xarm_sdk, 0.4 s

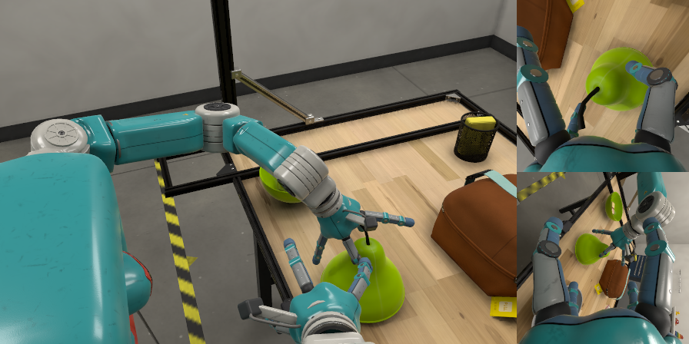R 386 -126 274, 25 81 -53, 91 -2 40, 126, tips 0 -73 123, 72 0 123, 0 72 123, -72 0 123. L 552 33 132, 52 -19 -83, -35 -93 0, 84, tips 0 49 123, 96 0 108, 0 -49 123, -96 0 108. Camera 225 -462 780, 20 75 -63, 95 -30 -5
right.set_servo_cartesian([386.1, -125.8, 273.6, 142.8, -48.0, 118.3])
right.set_gripper_position(850)
right.move_thumb(0.0, -72.5, 123.2)
right.move_index(72.4, 0.0, 123.3)
right.move_middle(0.0, 72.4, 123.3)
right.move_ring(-72.4, 0.0, 123.3)
left.set_servo_cartesian([552.5, 32.5, 131.8, -179.7, -33.9, -20.9])
left.set_gripper_position(569)
left.move_thumb(0.0, 48.5, 123.1)
left.move_index(96.4, 0.0, 108.2)
left.move_middle(0.0, -49.2, 123.5)
left.move_ring(-96.5, 0.0, 108.2)

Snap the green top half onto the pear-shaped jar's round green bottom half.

right.set_servo_cartesian([386.0, -125.8, 273.7, 142.7, -48.0, 118.3])
left.set_servo_cartesian([558.0, 29.8, 113.3, -179.7, -34.0, -21.0])
left.set_gripper_position(498)
left.move_thumb(0.0, 44.0, 123.1)
left.move_index(97.1, 0.0, 108.5)
left.move_middle(0.0, -41.0, 123.0)
left.move_ring(-97.1, 0.0, 108.5)
